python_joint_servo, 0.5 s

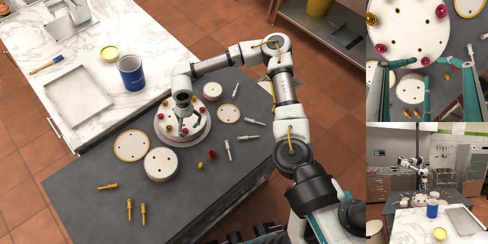R joints 69 113 -87 103 -86 73 55, 241 -598 131, -3 1 -100, -43 90 2, 64, tips 0 -38 200, 33 19 199, -33 19 199. Torso joints 441. Base. Camera 398 22 1258, -12 -50 -86, -96 28 -3
arm.servo_j([1.201, 1.974, -1.524, 1.805, -1.494, 1.271, 0.951])
arm.gripper.move(0.064)
arm.move_thumb(0.000, -0.038, 0.200)
arm.move_index(0.033, 0.019, 0.199)
arm.move_middle(-0.033, 0.019, 0.199)
torso.move(0.441)
base.move(0.000, 0.000, 0.000)

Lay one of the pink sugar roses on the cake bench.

arm.servo_j([1.201, 1.983, -1.546, 1.810, -1.507, 1.224, 0.932])
arm.gripper.move(0.065)
arm.move_thumb(0.000, -0.039, 0.200)
arm.move_index(0.034, 0.020, 0.199)
arm.move_middle(-0.034, 0.019, 0.199)
